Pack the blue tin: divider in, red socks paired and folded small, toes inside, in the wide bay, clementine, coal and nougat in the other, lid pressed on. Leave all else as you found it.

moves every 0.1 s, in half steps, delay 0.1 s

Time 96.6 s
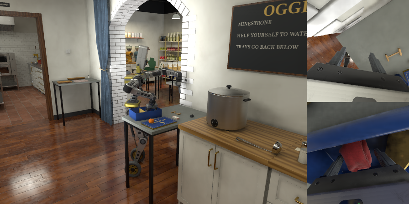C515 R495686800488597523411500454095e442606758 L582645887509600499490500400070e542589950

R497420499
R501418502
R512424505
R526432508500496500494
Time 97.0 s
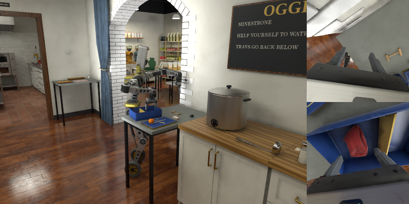C515 R496669800488597523411500454095e436606759 L582645887509600499490500400070e542589950

R544446516496480498500
R561460522493466495496
R578468526493462495500
R583472528492462493496
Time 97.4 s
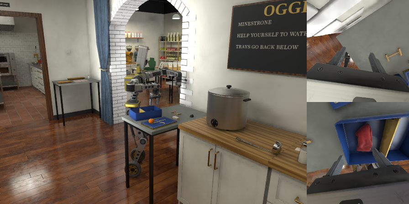C515 R506658804487598517421500439085e448604757 L582645887509600499490500400070e542589950

R576478527493466492500e601472506
R563482526494472494500e582472510
R542486517495482496500
R525492511499488498500
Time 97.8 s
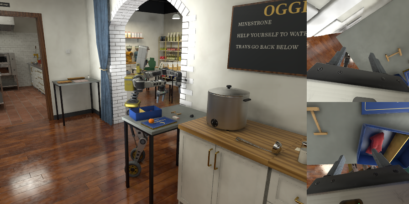C515 R522653809488599509437500422081e471598757 L582645887509600499490500400070e542589950

hold
R503500501500500500503
R500500500499500498500
hold
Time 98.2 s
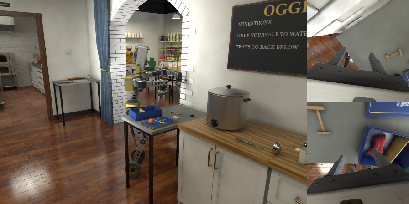C515 R524652810488599508440500420084e475597758 L582645887509600499490500400070e542589950

R500500500500500500496
hold
hold
R500500500500500500506 B500500499
B500500495
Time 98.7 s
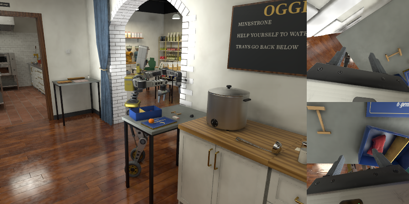C515 R524652810489599508440500420084e475597758 L582645887509600499490500400070e542589950

B500500486
B500500475
R499500498 L499500498 B500500465
B500500457
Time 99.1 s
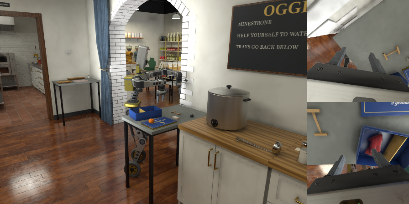C515 R519652807489599509436500423080e470597758 L582645879509600499485500401070e544589946

L499500498 B500500449
B500500441
R497500499 L501500497 B500500434
B500500429
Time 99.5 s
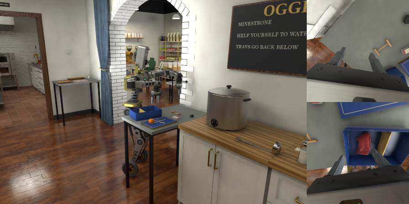C515 R505652796491599510424500435080e450597756 L579645858508600497469500405070e552589931

L499500498500502500500 B500500425
B500500422
B500500421
R500500500500502500500 B500500421
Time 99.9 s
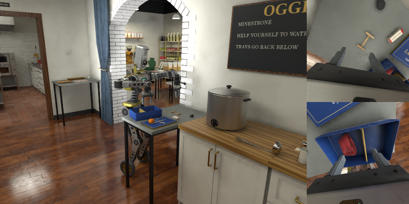C515 R482652786494599512411500454080e420597760 L568645829507600495447500415070e560589907

B500500422
B500500424
B500500428
B500500433
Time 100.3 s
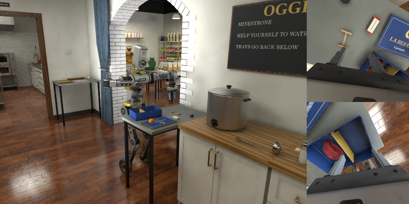C515 R458652782497599513403500477080e391597771 L551645803506600494429500430070e561589881

B500500440
B500500447
L501500502 B500500455
R502500499 B500500464
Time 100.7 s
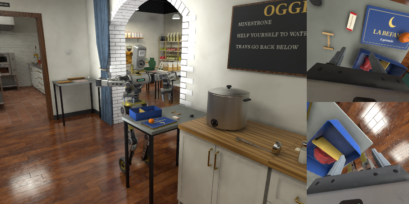C515 R439652782499599514400500495080e370597784 L535645787505600493417500444070e558589860

B500500474
R503500501500498500500 L503500501 B500500484
L503500501500498500500 B501500493
B510500493
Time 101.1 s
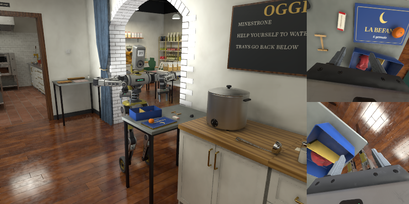C515 R432652783500599514400500501080e362597791 L528645781505600492414500449070e555589851

B524500485
B536499477
B539499476
B531499481
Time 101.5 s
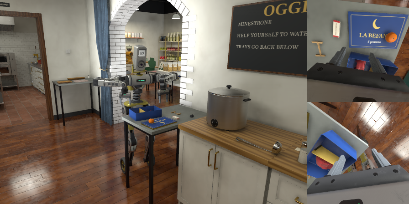C515 R433652774501599514400500506080e362597787 L528645768504600492412500453070e558589839

B515500491
hold
hold
hold
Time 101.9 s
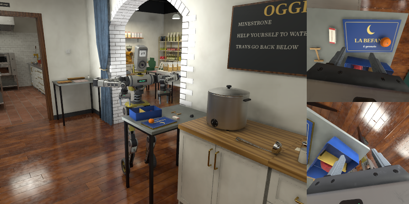C515 R433652770501599514400500508080e363597783 L528645761504600492411500455070e561589828

R501502497
hold
hold
R536506479497490499500 L541512515500496500500
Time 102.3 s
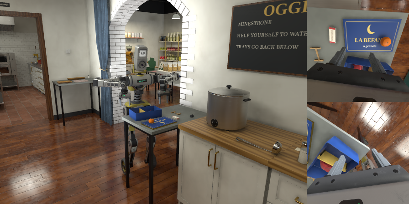C515 R433652770501599514400500508080e363597783 L528645761504600492411500455070e560589829

R573514458496482500500 L584526532500494500500
R590514452496478500500 L604532539501492502500
R589510455495478499500 L597530539501494502500e552514553
R587510454494478497500 L592526539500494500500e546508554
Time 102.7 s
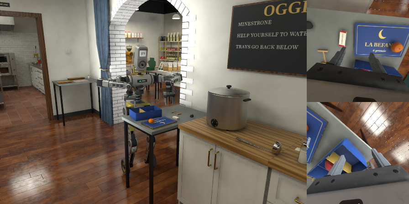C515 R448655762500599511400500495080e375596774 L545650768504600493413500451070e570592837

R587510454494478497503 L595528540502492499503
R587510451493480500500 L598528538500492500500
R586510450493480500496e592496475 L597528539500492500496
R586508450495478499500 L595526540503494501500
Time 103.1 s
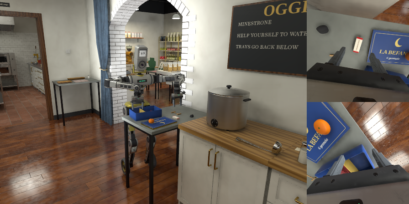C515 R467657752499600507402500479083e395596765 L566656776504600493415500447073e579595849

R586508450494478497500 L595524540503494501495
R587510451494478497500 L595526540500492500500
R584512453495478499500 L595528540500492500500e516512539
R574518460493480500500 L588530537500492500500e512510528
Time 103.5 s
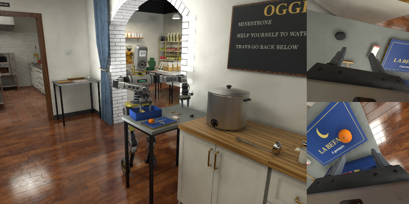C515 R486659741499600503407501463079e416597762 L587662785504600494418500442068e584598859

R559528466495484499500 L579530528500492500500e508514521
R535540477496490498500 L557540522e504518511
R519550489 L537550516e502518503
R508548493 L518552508
